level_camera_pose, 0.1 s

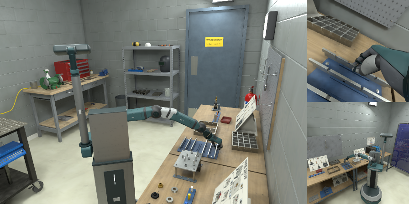R 471 864 1405, 14 94 30, 91 0 -41, 1, tips 15 39 124, 22 55 125, 5 55 125. Base. Camera 900, -1 32 95, 100 3 0
R618716601514594530591500459001t500500500i500500500m500500500 B500500500

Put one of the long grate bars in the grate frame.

R618708601514594531591500459000t502518493i499488495m500493497
